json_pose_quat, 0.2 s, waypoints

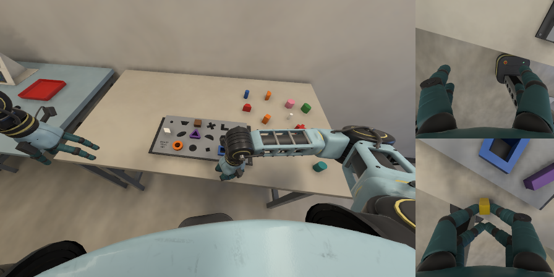R 300 -114 30, 0 0 -100, 25 -97 0, 12, tips 18 -14 130, 19 14 131, -19 6 128, -19 -6 128. L 378 399 164, 0 0 -100, 0 -100 0, 112, tips 19 66 131, 19 -66 131, -19 -66 131, -19 66 131. Base. Camera 123 -8 561, 55 -7 -83, -13 -99 0
{"right": {"position": [0.300, -0.114, 0.030], "rotation": [0.002, 0.992, 0.125, 0.000], "gripper": 0.012, "thumb": [0.018, -0.014, 0.130], "index": [0.019, 0.014, 0.131], "middle": [-0.019, 0.006, 0.128], "ring": [-0.019, -0.006, 0.128]}, "left": {"position": [0.378, 0.399, 0.164], "rotation": [0.000, -1.000, 0.000, 0.001], "gripper": 0.112, "thumb": [0.019, 0.066, 0.131], "index": [0.019, -0.066, 0.131], "middle": [-0.019, -0.066, 0.131], "ring": [-0.019, 0.066, 0.131]}, "base": [0.000, 0.000, 0.000]}

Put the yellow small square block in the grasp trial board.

{"right": {"position": [0.300, -0.113, 0.034], "gripper": 0.000, "thumb": [0.018, -0.003, 0.126], "index": [0.019, -0.002, 0.124], "middle": [-0.019, -0.001, 0.124], "ring": [-0.019, 0.001, 0.124]}, "left": {"position": [0.377, 0.399, 0.164], "rotation": [0.001, -1.000, 0.000, 0.001]}}
